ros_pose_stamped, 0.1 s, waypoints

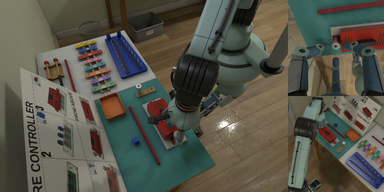R 395 354 900, 0 0 -100, -50 -86 0, 40, tips 0 -28 146, 24 13 146, -25 14 147. Camera 573 555 1420, -19 -56 -81, -94 33 -1
pose: {position: {x: 0.3955, y: 0.3543, z: 0.9000}, orientation: {x: 0.965, y: -0.261, z: 0.000, w: 0.001}}
gripper: {position: 0.0402}
thumb: {thumb_x: 0.0000, thumb_y: -0.0282, thumb_z: 0.1463}
index: {index_x: 0.0243, index_y: 0.0135, index_z: 0.1464}
middle: {middle_x: -0.0246, middle_y: 0.0140, middle_z: 0.1468}

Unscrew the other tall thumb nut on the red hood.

pose: {position: {x: 0.3950, y: 0.3548, z: 0.8999}, orientation: {x: 0.965, y: -0.263, z: 0.000, w: 0.002}}
gripper: {position: 0.0409}
thumb: {thumb_x: 0.0000, thumb_y: -0.0283, thumb_z: 0.1463}
index: {index_x: 0.0244, index_y: 0.0135, index_z: 0.1464}
middle: {middle_x: -0.0245, middle_y: 0.0139, middle_z: 0.1469}
